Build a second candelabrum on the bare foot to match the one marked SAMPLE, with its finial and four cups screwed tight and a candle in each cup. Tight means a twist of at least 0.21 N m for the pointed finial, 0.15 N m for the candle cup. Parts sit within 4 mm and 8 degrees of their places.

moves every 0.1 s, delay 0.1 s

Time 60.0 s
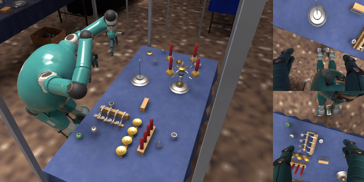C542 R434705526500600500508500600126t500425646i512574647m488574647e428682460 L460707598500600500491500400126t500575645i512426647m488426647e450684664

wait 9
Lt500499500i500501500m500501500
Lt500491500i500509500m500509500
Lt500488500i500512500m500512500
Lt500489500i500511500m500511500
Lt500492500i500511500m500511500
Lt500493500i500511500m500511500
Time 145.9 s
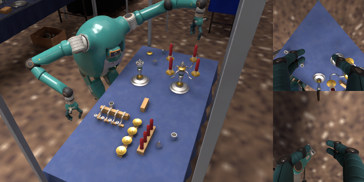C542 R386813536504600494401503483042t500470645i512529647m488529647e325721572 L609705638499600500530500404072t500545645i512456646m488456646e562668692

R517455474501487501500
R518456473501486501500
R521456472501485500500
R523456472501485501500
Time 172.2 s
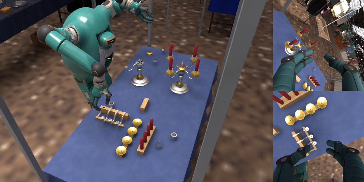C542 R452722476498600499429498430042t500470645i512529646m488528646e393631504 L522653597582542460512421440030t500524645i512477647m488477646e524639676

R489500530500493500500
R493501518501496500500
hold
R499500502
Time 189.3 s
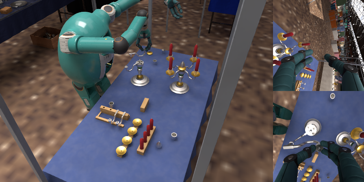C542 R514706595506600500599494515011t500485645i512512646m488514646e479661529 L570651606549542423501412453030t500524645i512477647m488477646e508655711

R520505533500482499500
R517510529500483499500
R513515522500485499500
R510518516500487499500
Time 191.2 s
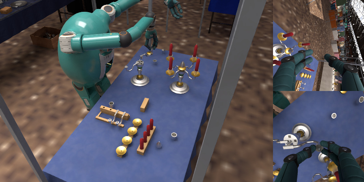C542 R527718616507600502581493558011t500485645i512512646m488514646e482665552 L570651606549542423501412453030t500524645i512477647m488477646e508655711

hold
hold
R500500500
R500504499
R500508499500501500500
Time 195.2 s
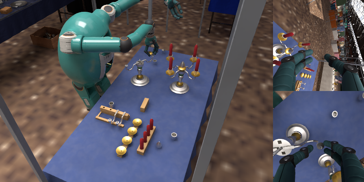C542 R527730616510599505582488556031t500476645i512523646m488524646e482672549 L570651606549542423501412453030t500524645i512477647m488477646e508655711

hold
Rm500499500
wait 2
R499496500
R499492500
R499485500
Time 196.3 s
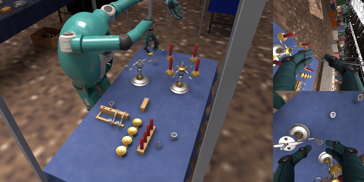C542 R527721615510599505583489555036t500473646i512526647m488526647e482668548 L570651606549542423501412453030t500524645i512477647m488477646e508655711

R487499474501514500500i500502500
R484504470500517501500
R482505468500518502500
R483506467501518502500e492509466
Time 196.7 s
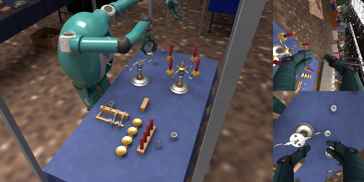C542 R521720605511599504592488537042t500470646i512529647m488529647e481667536 L570651606549542423501412453030t500524645i512477647m488477646e508655711

R483508467501518501500
R483509467501519501500
R483508466501519501500
R483508467501518501500
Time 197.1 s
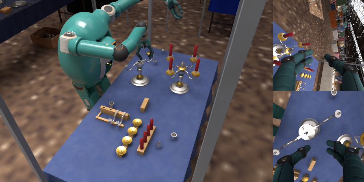C542 R514723591511599503599489510042t500470646i512529647m488529647e477671521 L570651606549542423501412453030t500524645i512477647m488477646e508655711

R482507468500518501500
R482507468500519502500
R483507468501519502500
R483508468501518501500
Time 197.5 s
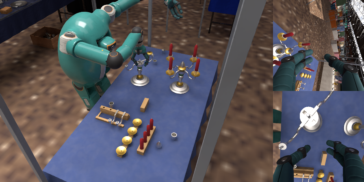C542 R506726576510599501598490482042t500470646i512529647m488529647e470673507 L570651606549542423501412453030t500524645i512477647m488477646e508655711

R483508468501518501500
R483509467501519501500
R483508467500518501500
R482508468500518501500
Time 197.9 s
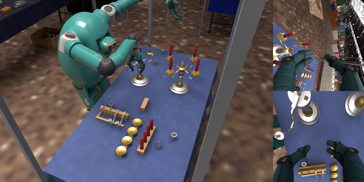C542 R500729564509600501591492459042t500470646i512529647m488529647e460675495 L570651606549542423501412453030t500524645i512477647m488477646e508655711

R482507468501518501500
R482507468501518502500
R483507467501519502500
R484507467501519501500
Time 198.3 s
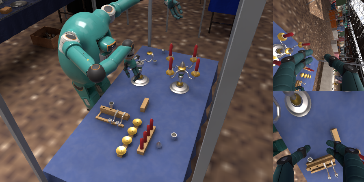C542 R491733547508600499574494433042t500470646i512529647m488529647e448677484 L570651606549542423501412453030t500524645i512477647m488477646e508655711

R484507466500519501500
R484507467500518501500
R484507467501518501500
R484507467501518501500
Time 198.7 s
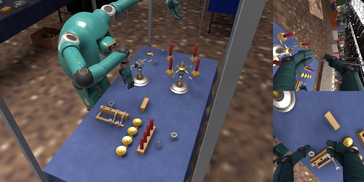C542 R484736533506600498552495415042t500470646i512529647m488529647e433676476 L570651606549542423501412453030t500524645i512477647m488477646e508655711

R483507467501519501500
R483507467501519501500
R483507466500518501500
R483508466500518500500
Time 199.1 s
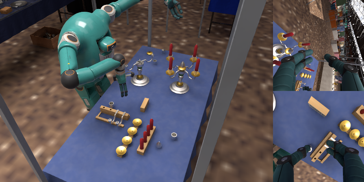C542 R477739518504600499526498403042t500470646i512529647m488529647e417674471 L570651606549542423501412453030t500524645i512477647m488477646e508655711

R482508467501518500500
R482508467501519501500
R484507467500518501500
R485507469500518501500
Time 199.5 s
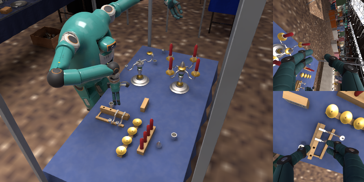C542 R469742504503600499498499400042t500470646i512529647m488529647e403670469 L570651606549542423501412453030t500524645i512477647m488477646e508655711

R486506471501517501500
R487505474501514501500
R489505478500512500500
R491505483500510500500
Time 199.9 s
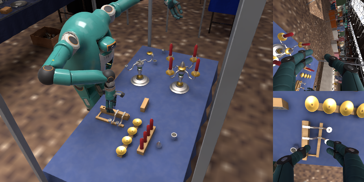C542 R463745491501600500474500404042t500470646i512529647m488529647e394666469 L570651606549542423501412453030t500524645i512477647m488477646e508655711

R493503487500508500500
R495502492500505500500
R497501495500503500500
hold
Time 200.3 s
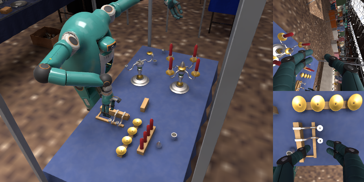C542 R460747485501600500462500407042t500470646i512529647m488529647e390664470 L570651606549542423501412453030t500524645i512477647m488477646e508655711

R499500499500501501500
hold
R500500500500500500500
hold
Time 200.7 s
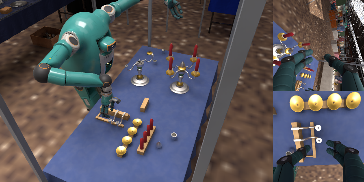C542 R459747484501600500460500408042t500470646i512529647m488529647e390664470 L570651606549542423501412453030t500524645i512477647m488477646e508655711

hold
R500505500
R499512501
R498520501
R498524500501500501500
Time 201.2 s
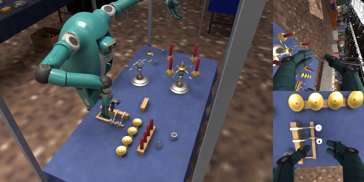C542 R459750484501600500460500408042t500470646i512529647m488529647e390665470 L570651606549542423501412453030t500524645i512477647m488477646e508655711

R500523500
R500518500
R500515501
R500512500e504503500
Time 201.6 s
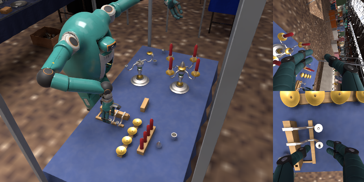C542 R459759485500600501461500408042t500470646i512529647m488529647e392670469 L570651606549542423501412453030t500524645i512477647m488477646e508655711

R500508500
R500503500
R499503500
hold
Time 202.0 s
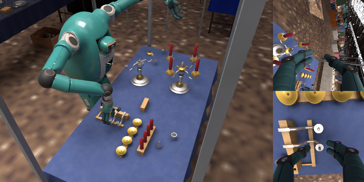C542 R459762485500600501461500408042t500470646i512529647m488529647e393671469 L570651606549542423501412453030t500524645i512477647m488477646e507655711

Rt500505500i500495500m500496500
Rm500495500
Rt500505500i500494500m500495500
Rt500505500i500494500m500495500
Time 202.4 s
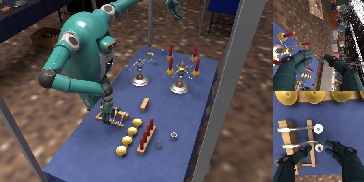C542 R459762484500600501460500408036t500473646i512526647m488527647e393671469 L570651606549542423501412453030t500524645i512477647m488477646e507655711

Rt500505500i500494500m500495500
Rt500505500i500494500m500495500
Rt500505500i500494500m500495500
Rt500505500i500494500m500495500
